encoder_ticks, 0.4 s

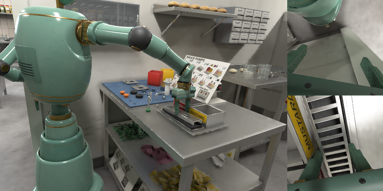R joints 90 105 -113 86 111 -73 -59, 223 -673 898, -3 -4 -100, -87 49 0, 53. L joints -50 -6 7 125 25 -81 45, 70 262 711, 1 2 -100, -53 85 1, 110. Torso joints 369. Base. Camera -650 -974 1271, 81 49 -32, 53 -84 5
3067,3242,761,3031,3307,1220,1380,53,1475,1982,2129,3468,2332,1131,2563,110,369,0,0,2048

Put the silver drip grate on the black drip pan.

3071,3232,736,3000,3350,1249,1326,43,1475,1983,2129,3468,2332,1132,2563,110,369,0,0,2048
